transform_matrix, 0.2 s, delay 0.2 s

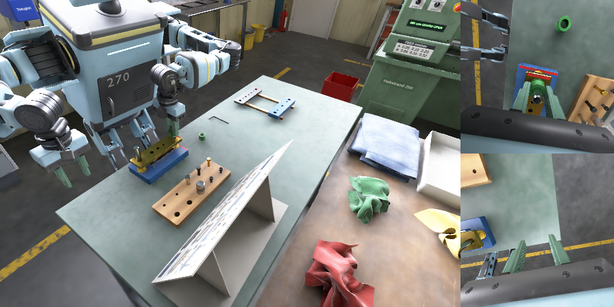R 384 -383 151, 0 0 -100, 8 -100 0, 43. L 369 -34 106, 0 0 -100, 100 5 0, 28. Base. Camera 975 -494 660, -44 60 -67, 78 62 4
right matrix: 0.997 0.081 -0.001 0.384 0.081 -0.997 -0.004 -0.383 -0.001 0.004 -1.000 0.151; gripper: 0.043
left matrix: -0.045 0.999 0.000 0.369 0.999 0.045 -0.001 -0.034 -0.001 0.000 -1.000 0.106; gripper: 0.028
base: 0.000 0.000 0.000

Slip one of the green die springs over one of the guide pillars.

left matrix: -0.045 0.999 0.001 0.369 0.999 0.045 -0.002 -0.034 -0.002 0.001 -1.000 0.096; gripper: 0.000
